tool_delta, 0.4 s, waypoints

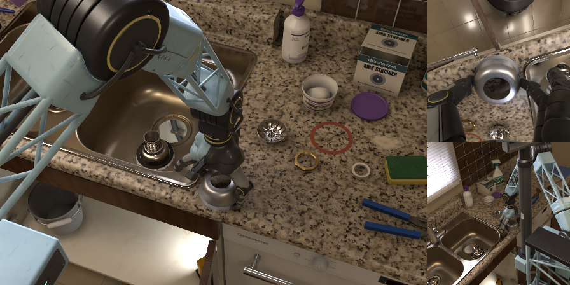R -25 1073 711, -1 100 0, -75 -1 66, 90, tips 0 -61 176, 30 107 170, 0 52 178, -30 106 171. Camera 2028, -3 79 61, 100 4 0

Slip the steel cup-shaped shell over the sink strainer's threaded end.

R497528463500502500485t500505500i500500500m500494500r500500500
